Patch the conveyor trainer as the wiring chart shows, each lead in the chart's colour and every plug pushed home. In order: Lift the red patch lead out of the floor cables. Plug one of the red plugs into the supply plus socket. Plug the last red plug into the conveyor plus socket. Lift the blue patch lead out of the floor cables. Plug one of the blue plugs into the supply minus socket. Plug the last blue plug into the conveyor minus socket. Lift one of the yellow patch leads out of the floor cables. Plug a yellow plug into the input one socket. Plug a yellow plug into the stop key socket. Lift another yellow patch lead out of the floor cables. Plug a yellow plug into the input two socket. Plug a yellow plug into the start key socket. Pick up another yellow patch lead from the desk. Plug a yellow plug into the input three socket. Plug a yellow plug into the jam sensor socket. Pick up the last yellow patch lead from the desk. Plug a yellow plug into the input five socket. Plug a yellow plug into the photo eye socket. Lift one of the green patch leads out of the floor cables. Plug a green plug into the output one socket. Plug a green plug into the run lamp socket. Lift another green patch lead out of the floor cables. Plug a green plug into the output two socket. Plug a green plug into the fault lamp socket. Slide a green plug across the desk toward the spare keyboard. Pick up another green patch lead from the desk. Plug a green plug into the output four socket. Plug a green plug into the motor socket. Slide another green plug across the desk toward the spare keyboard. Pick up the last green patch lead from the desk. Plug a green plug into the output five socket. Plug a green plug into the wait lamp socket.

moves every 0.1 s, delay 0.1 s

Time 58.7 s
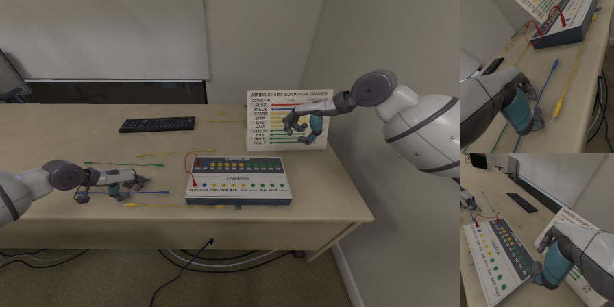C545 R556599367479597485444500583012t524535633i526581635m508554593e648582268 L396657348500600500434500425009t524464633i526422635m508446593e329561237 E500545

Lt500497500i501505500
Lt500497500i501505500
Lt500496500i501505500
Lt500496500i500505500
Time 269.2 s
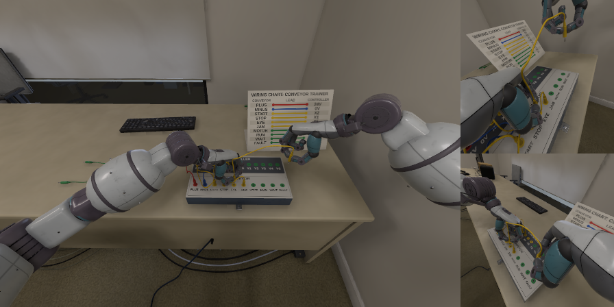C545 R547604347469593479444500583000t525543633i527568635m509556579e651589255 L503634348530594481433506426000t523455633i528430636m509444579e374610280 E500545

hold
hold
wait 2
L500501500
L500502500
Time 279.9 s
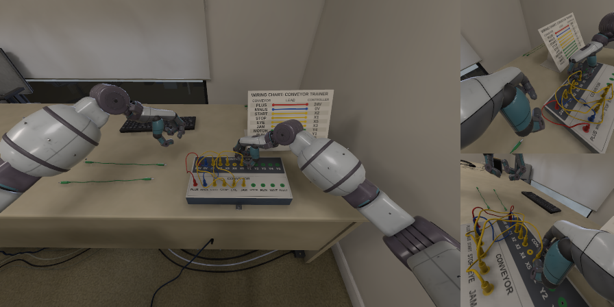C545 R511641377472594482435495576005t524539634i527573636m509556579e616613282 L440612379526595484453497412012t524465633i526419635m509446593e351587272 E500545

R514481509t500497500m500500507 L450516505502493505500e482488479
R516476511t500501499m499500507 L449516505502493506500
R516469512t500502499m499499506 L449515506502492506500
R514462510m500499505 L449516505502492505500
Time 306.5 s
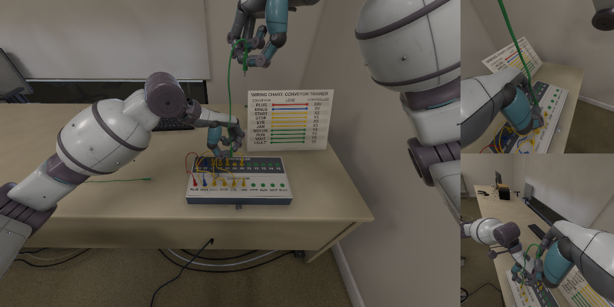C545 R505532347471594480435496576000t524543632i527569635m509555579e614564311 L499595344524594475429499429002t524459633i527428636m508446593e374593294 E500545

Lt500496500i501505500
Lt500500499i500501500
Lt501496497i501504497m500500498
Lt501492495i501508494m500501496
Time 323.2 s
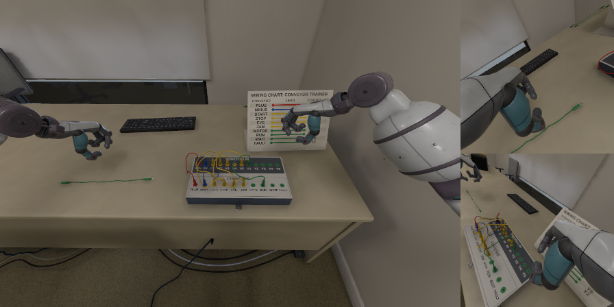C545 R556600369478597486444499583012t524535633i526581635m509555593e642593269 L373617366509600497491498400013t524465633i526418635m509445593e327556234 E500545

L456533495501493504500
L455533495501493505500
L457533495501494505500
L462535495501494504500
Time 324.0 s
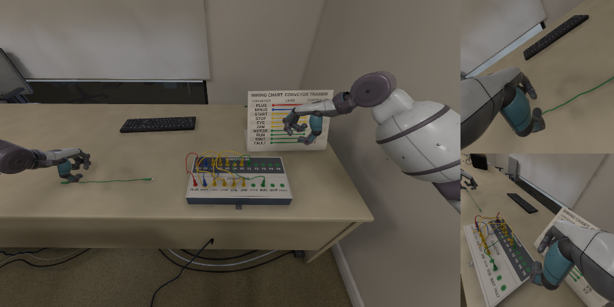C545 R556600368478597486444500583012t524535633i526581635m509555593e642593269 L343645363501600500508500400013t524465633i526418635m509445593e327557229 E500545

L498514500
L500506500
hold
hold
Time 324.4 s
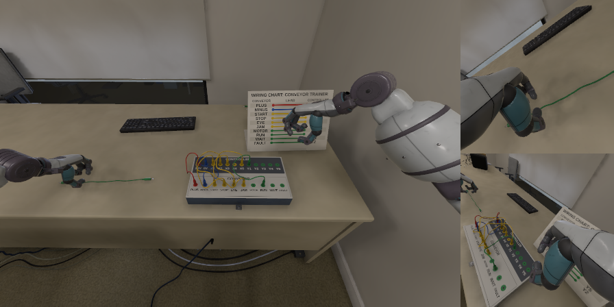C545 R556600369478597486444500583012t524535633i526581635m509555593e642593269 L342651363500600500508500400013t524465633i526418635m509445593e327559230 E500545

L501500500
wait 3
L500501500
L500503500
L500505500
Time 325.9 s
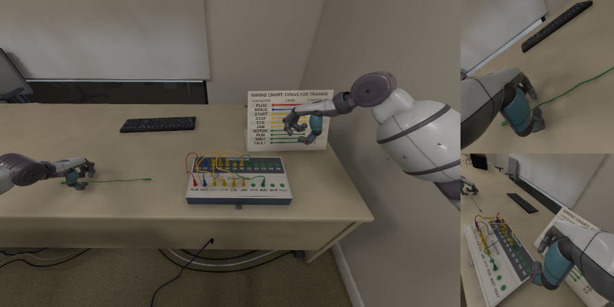C545 R556600368478597486444500583012t524535633i526581635m509555593e643592269 L342655363500600500509500400013t524465633i526418635m509445593e328561231 E500545

L500505500
L499505500
L500505500
L500505500
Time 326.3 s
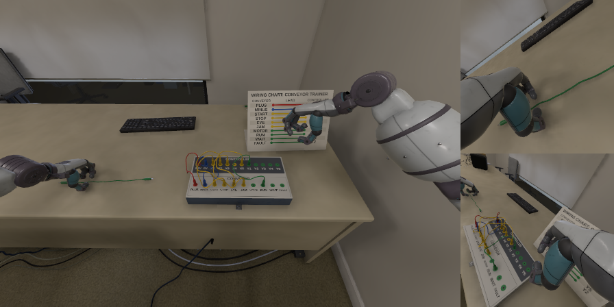C545 R556600368478597486444500583012t524535633i526581635m509555593e643592269 L342657363500600500509500400013t524465633i526418635m509445593e328561231 E500545

L500505500
L500500500
Li499500501
Li499500501
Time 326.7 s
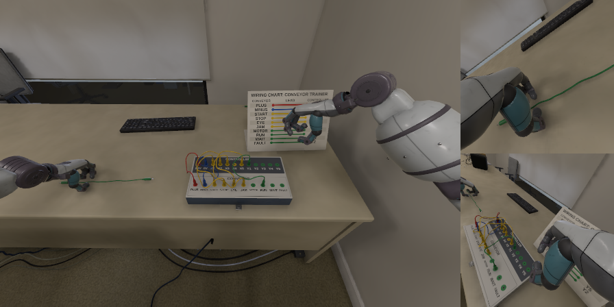C545 R556600368478597486444500583012t524535633i526581635m509555593e643592269 L341658364500600500509500400013t524465633i526419635m509445593e328562232 E500545

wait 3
Lt500499500i500501500
L500501499t500496500i501505500
hold
Lt500496500i501505500
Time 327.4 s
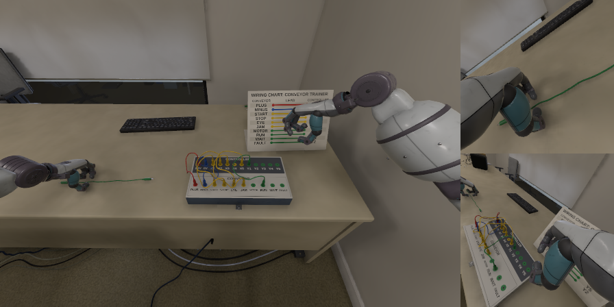C545 R556600368478597486444500583012t524535633i526581635m509555593e643592269 L342658363500600500509500400009t524463633i526422635m509446593e328562231 E500545

Li500504500
Li500504500
Lt499498500i500504500
Lt499497500i500504500
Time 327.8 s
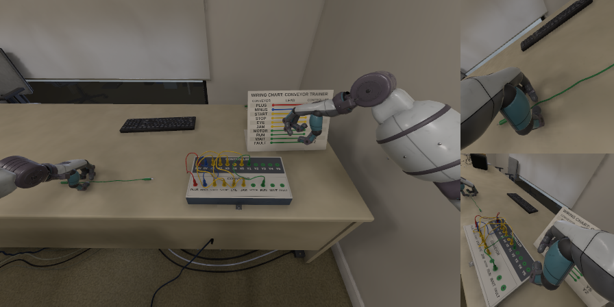C545 R556600368478597486444500583012t524535633i526581635m509555593e643592269 L342658363500600500509500400003t525460633i527427635m509446593e328562231 E500545

Lt500496500i501504500
Lt500496500i500504501
Lt500496500i500504501
Lt500496500
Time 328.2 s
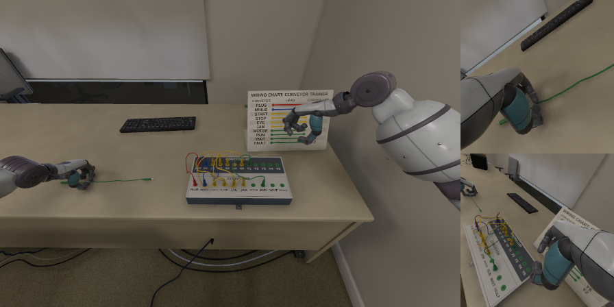C545 R556600368478597486444500583012t524535633i526581635m509555593e643592269 L342658363500600500509500400000t524456633i527432635m509446593e328562231 E500545

Lt500496500i500505499
Lt500496500i501505499
L500501500t500496500
Lt500500499i500501500
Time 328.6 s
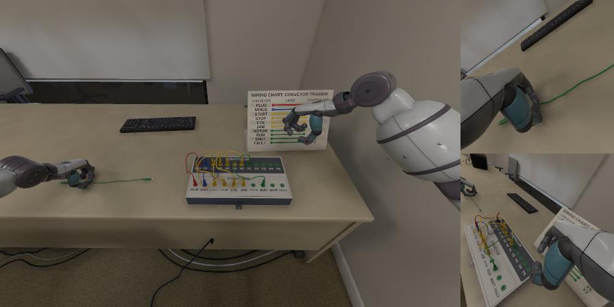C545 R556600368478597486444500583012t524535633i526581635m509555593e643592269 L342658363500600500509500400000t524452634i528436635m509446593e328562231 E500545

Lt500497498i500503498m500500499
Lt501495497i501505497m500501496
hold
Lm500500496
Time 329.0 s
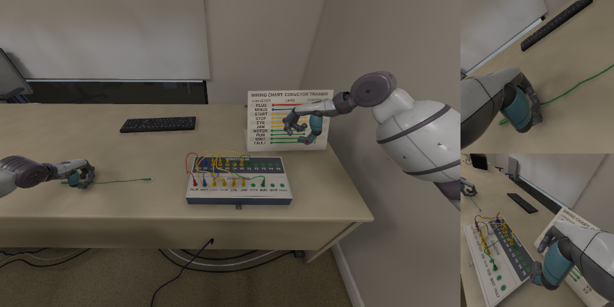C545 R556600368478597486444500583012t524535633i526581635m509555593e643592269 L342658363500600500509500400000t524453633i528436635m509446590e328562231 E500545

Lm500500496
Lm500500496
L501499500m500500496
L502495500m500500496
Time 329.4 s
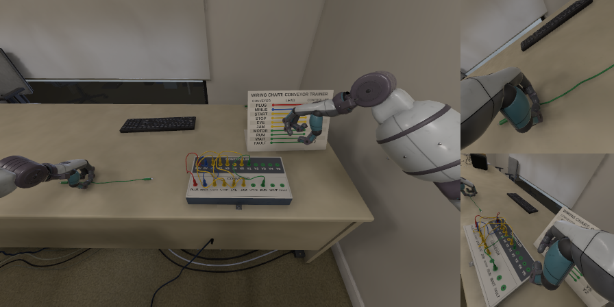C545 R556600368478597486444500583012t524535633i526581635m509555593e643592269 L342658363500600500509500400000t524452633i528436635m509446586e328562232 E500545

L503490501500501500500m500500496
L506485501m500500496
L509480501500502500500m500499497
L513475502500502500500
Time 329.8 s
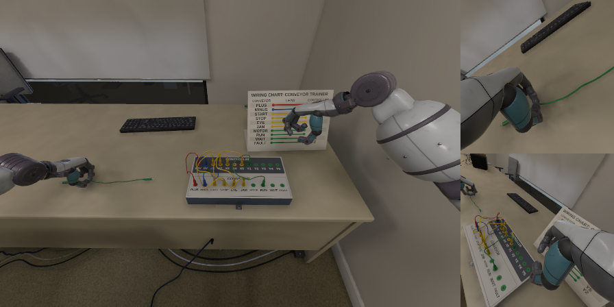C545 R556600368478597486444500583012t524535633i526581635m509555593e643592269 L343654363500600500508500400000t524452633i528436635m509446581e328560231 E500545

L516470502500503500500m500499499
L520464502499504500500
L523459503499504500500
L527456503500505499500
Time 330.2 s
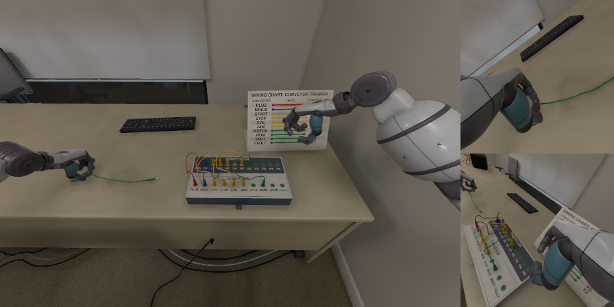C545 R556600368478597486444500583012t524535633i526581635m509555593e643592269 L351640364499600500503500400000t524452633i528436635m509445579e327555230 E500545

L530454503500505499500
L532452503500505500500
L533451504499506500500
L533451504499506499500
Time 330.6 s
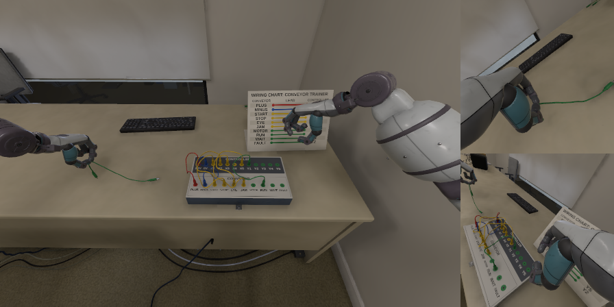C545 R556600368478597486444500583012t524535633i526581635m509555593e643592269 L363620365499600500496500400000t524452634i528436635m509445579e326552231 E500545

L532451504499506499500
L532452503500506499500
L532451503500506500500e504505518
L533452503499505500500e505507522
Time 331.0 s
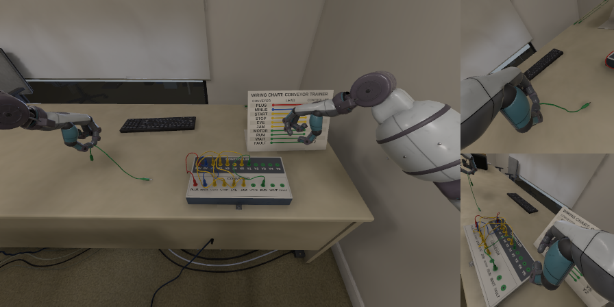C545 R556600368478597486444500583012t524535633i526581635m509555593e643592269 L377600366500600500487500401000t524452634i528436635m509445579e327554236 E500545

L535452503499505499500
L535453502499506499500
L535453501500506500500
L536454499500506500500
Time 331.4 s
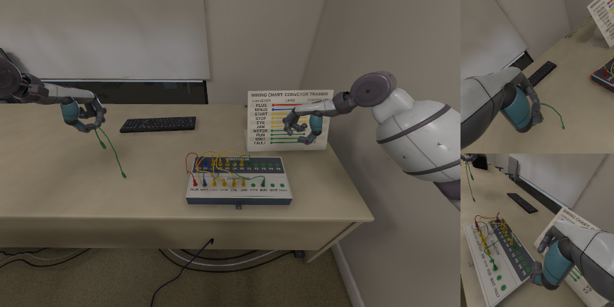C545 R556600368478597486444500583012t524535633i526581635m509555593e643592269 L389582367500600500480500402000t524452634i528436635m509445579e330557244 E500545

L537455498500506500500
L537455498499506500500
L538456498499505499500
L540458497499505499500e518496541
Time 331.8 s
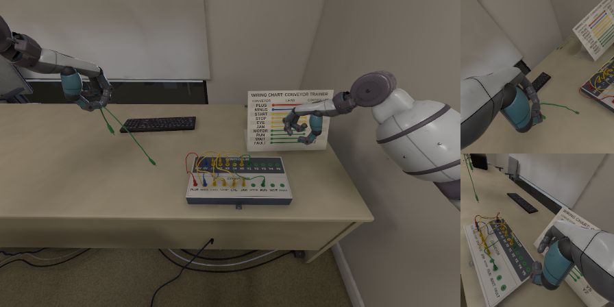C545 R556600369478597486444500583012t524535633i526581635m509555593e643592269 L406561366500600500471500404000t524452634i528436635m509445579e337560263 E500545

L542461496499506500500e519492541
L543464495500506500500
L545468495500506500500
L547474495500506500500
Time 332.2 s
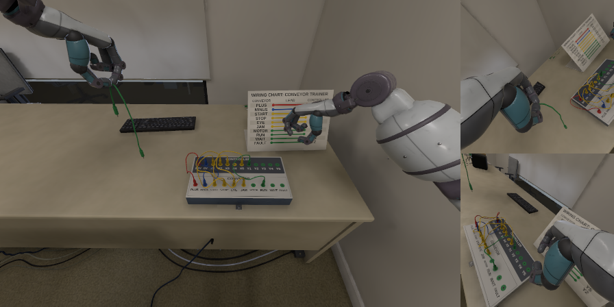C545 R556600368478597485444500583012t524535633i526581635m509555593e643592269 L423545363500600500464500407000t524452634i528436635m509445579e345556279 E500545

L550478496499506500500
L552482495499506499500
L554486495500506499500
R499500500 L555491494500506500500
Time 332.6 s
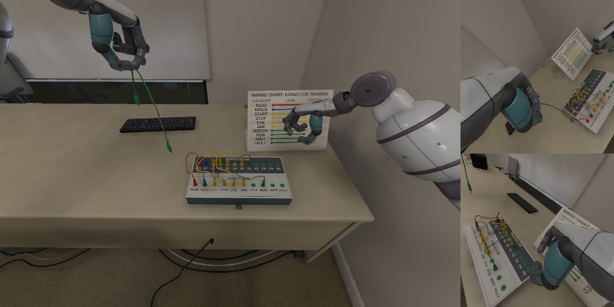C545 R556600368478597485444500583012t524535633i526581635m509555593e643592269 L444536361500600499456499410000t524452634i528436635m509445579e357554295 E500545

R497499499 L557494493500505500500
R491499498500500501500 L557496493500505500500
R482499496499500501500 L556497494500506499500e534493529
R470498493499500502500 L552497495500506499500e531491525
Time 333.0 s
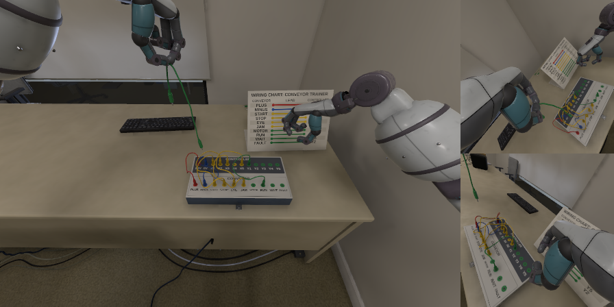C545 R553600368478596485444500583012t524535633i526581635m509555593e641593270 L467534358499600500449499414000t524452634i528436635m509445579e372552309 E500545

R460496490499500502500 L547497495500505499500e522481518
R452495488498500503500 L540497495500504499500e519480514
R446495487498500504500 L534497495500503499500e517487512
R444496487498500504500 L527499497501502499500e517497511
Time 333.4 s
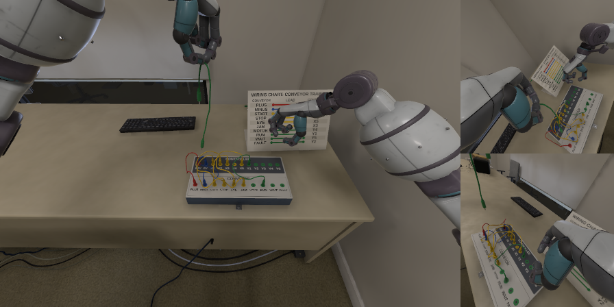C545 R539599364475595483444500583012t524535633i526581635m509555593e636595275 L484533356499600499444499417000t524452634i528436635m509445579e379546314 E500545

R446496487498500503500 L521500499501502499500
R453496489498500503500 L514499499
R462496491498500503500 L509499499
R474498493 L505499499
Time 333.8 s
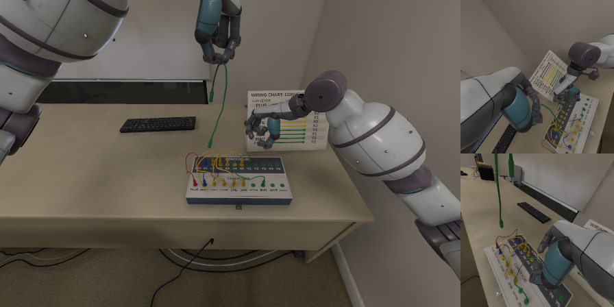C545 R517597359471594480444500583012t524535633i526581635m509555593e626600283 L494533355500600500441500419000t524452634i528436635m509445579e386544318 E500545

R484498495 L502500499500501500500
R492499498500500501500
L500500500
hold
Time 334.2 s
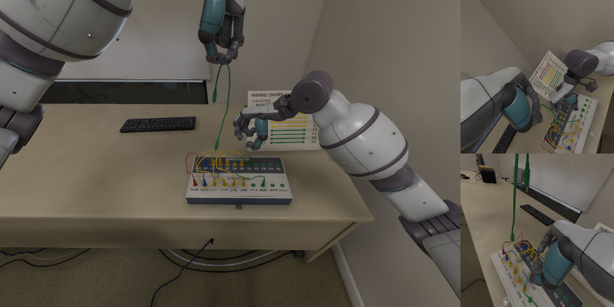C545 R509596357469593479444500583012t524535633i526581635m509555593e621602287 L495533355500600500441500419000t524452634i528436635m509445579e387544319 E500545

hold
hold
hold
hold
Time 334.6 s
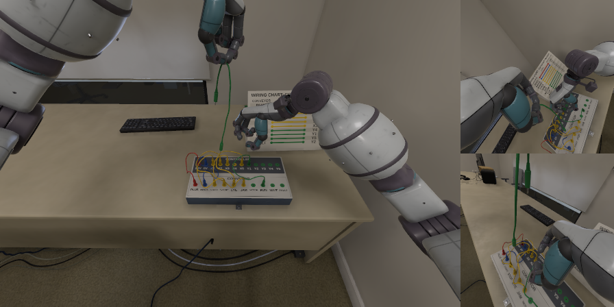C545 R509596357469593479444500583012t524535633i526581635m509555593e621602287 L495533355500600500441500419000t524452634i528436635m509445579e387544319 E500545

hold
hold
hold
hold
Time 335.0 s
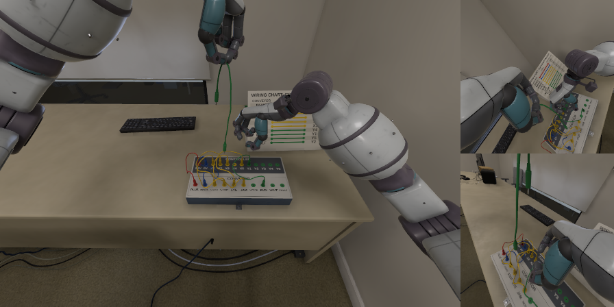C545 R509596357469593479444500583012t524535633i526581635m509555593e621602287 L495533355500600500441500419000t524452634i528436635m509445579e387544319 E500545

hold
hold
hold
hold
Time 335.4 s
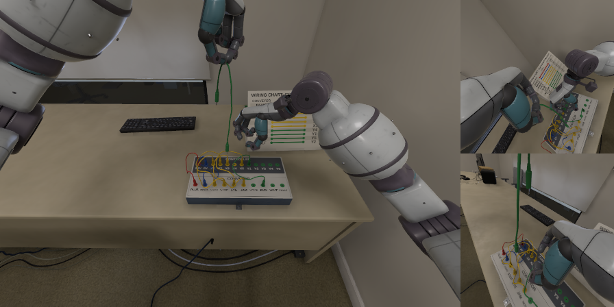C545 R509596357469593479444500583012t524535633i526581635m509555593e621602287 L495533355500600500441500419000t524452634i528436635m509445579e387544319 E500545

hold
hold
hold
hold
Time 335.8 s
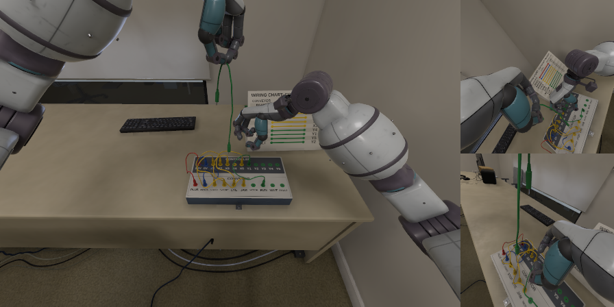C545 R509596357469593479444500583012t524535633i526581635m509555593e621602287 L495533355500600500441500419000t524452634i528436635m509445579e387544319 E500545

hold
hold
hold
hold
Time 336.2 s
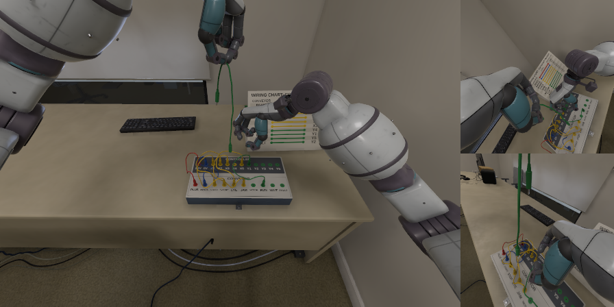C545 R509596357469593479444500583012t524535633i526581635m509555593e621602287 L495533355500600500441500419000t524452634i528436635m509445579e387544319 E500545

hold
hold
hold
hold
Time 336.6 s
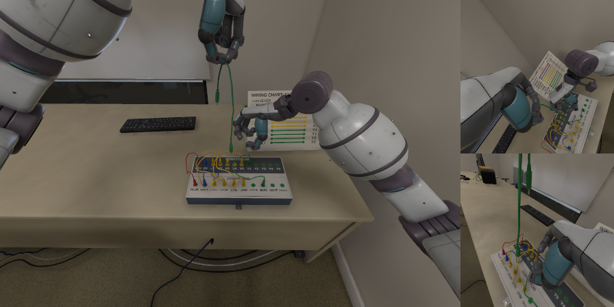C545 R509596357469593479444500583012t524535633i526581635m509555593e621602287 L495533355500600500441500419000t524452634i528436635m509445579e387544319 E500545

hold
hold
hold
hold
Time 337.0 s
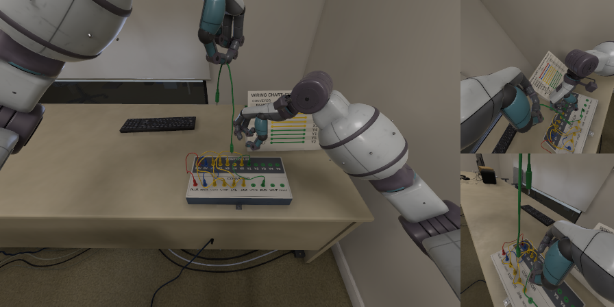C545 R509596357469593479444500583012t524535633i526581635m509555593e621602287 L495533355500600500441500419000t524452634i528436635m509445579e387544319 E500545

R498500498
R495500497
R491500494500500499500
R488499492
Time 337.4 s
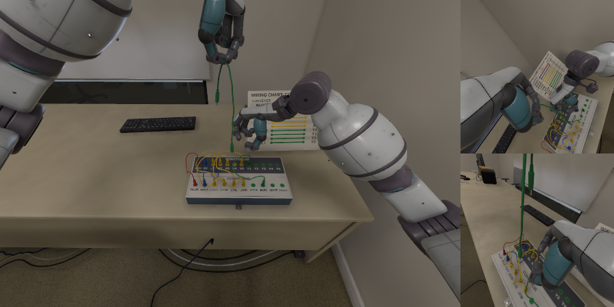C545 R507596356469593479444500583012t524535633i526581635m509555593e620602287 L495533355500600500441500419000t524452634i528436635m509445579e387544319 E500545

R486499490500500499500
R485499490500500499500
R485499490500500498500
R486499491
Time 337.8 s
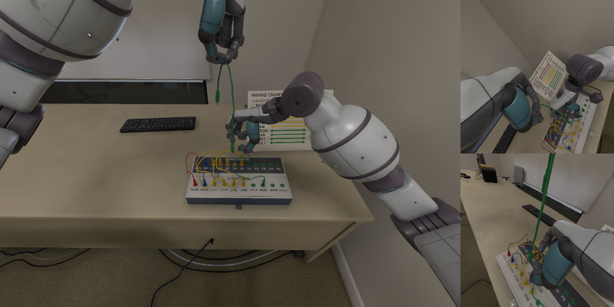C545 R501596352471593479444501583012t524535633i526581635m509555593e617603290 L495533355500600500441500419000t524452634i528436635m509445579e387544319 E500545

R489499493
R493500495
hold
R500500499
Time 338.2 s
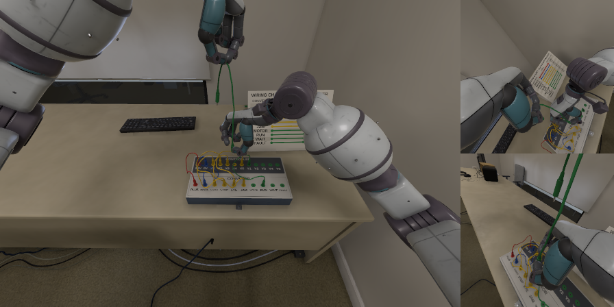C545 R498595350472594479444502583012t524535633i526581635m509555593e615603291 L495533355500600500441500419000t524452634i528436635m509445579e387544319 E500545

hold
R500500500
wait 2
R503500500t500503500i500497500
R505500500t500504500i501496500
